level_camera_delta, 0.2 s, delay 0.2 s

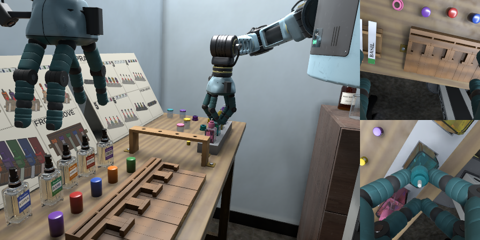R 131 216 809, 0 100 0, 96 0 27, 13, tips 19 -15 130, 19 14 131, -19 6 130, -19 -4 131. L -146 82 350, 0 100 0, 13 0 99, 112, tips 19 66 131, 19 -66 131, -19 -66 131, -19 66 131. Base. Camera 301, 1 27 96, 100 -4 0

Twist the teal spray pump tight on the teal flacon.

R490501500500557500487t500511496i500481491m500483491r500518490 L500500500 B500500500
